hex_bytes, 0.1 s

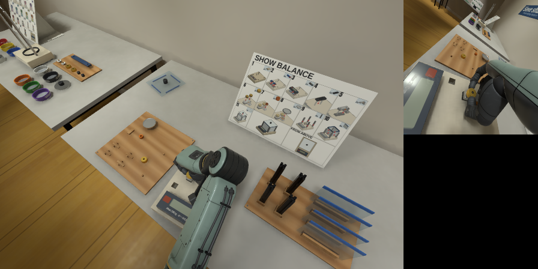R -55 610 291, -3 100 3, -67 -4 74, 7, tips 18 38 129, 28 74 131, 8 53 87, -13 50 78. Base. Camera 661, -2 79 61, 100 3 0

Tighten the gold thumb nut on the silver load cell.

800800800800800800FFF800800800800800800800800800800800800800800800
